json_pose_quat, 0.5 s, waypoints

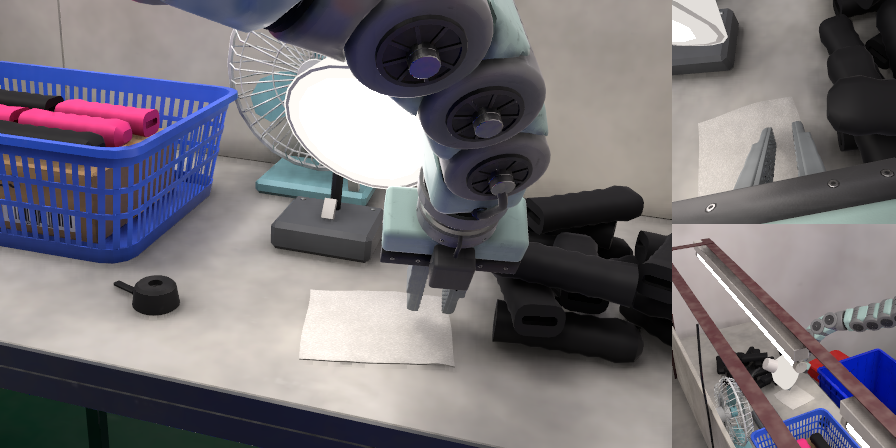R 652 -363 35, 56 11 -82, 19 -98 -1, 22. Camera 48 -402 355, 90 20 -39, 25 -97 6
{"arm": {"position": [0.652, -0.363, 0.035], "rotation": [0.031, -0.950, -0.089, -0.299], "gripper": 0.022}}

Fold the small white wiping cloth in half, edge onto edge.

{"arm": {"position": [0.654, -0.367, 0.031], "rotation": [0.028, -0.952, -0.092, -0.292]}}
